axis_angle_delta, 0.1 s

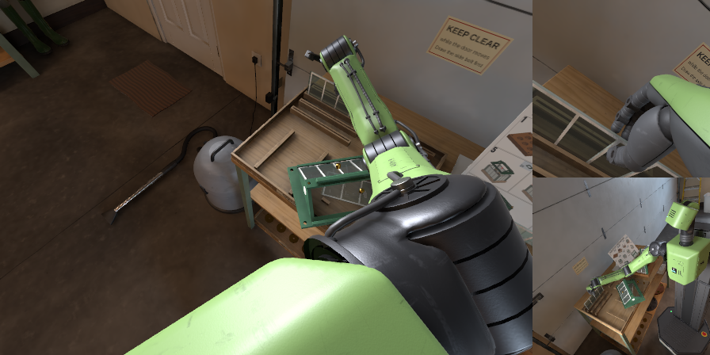R 530 -580 122, 1 -10 -99, 31 -95 10, 17, tips 15 31 125, 23 63 125, 6 62 125, -10 40 66. Base. Camera 106 -34 676, 42 -25 -87, -52 -85 0

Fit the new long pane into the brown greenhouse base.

position: 0.0 0.0 -1.7; rotation: 0.87 -0.49 -0.04 0.9; gripper: 1.7; thumb: 0.0 0.0 0.0; index: 0.0 0.0 0.0; middle: 0.0 0.0 0.0; ring: 0.0 0.0 0.0
base: 0.0 0.0 0.0
